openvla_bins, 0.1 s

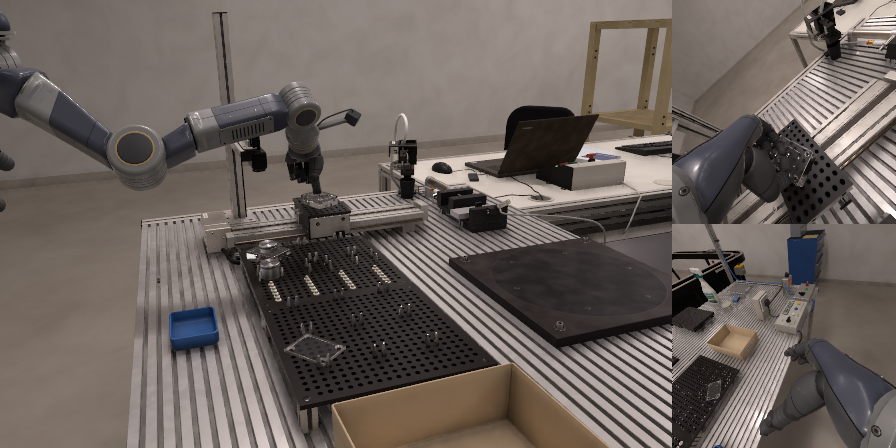R -316 -40 517, 57 60 56, 37 42 -83, 96, tips 15 -12 123, 21 106 124, 4 106 125, -13 107 122, -28 104 102. L -41 -64 1212, 12 94 33, 10 32 -94, 0, tips 18 -37 106, 19 -54 108, 7 -44 68, -10 -41 61, -22 -40 54. Camera 430, -3 -95 -32

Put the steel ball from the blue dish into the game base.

128 128 128 128 128 128 255 128 128 128 128 128 128 128 128 128 128 128 128 128 128 128 128 128 128 128 128 128 0 128 128 128 128 128 128 128 128 128 128 128 128 128 128 128
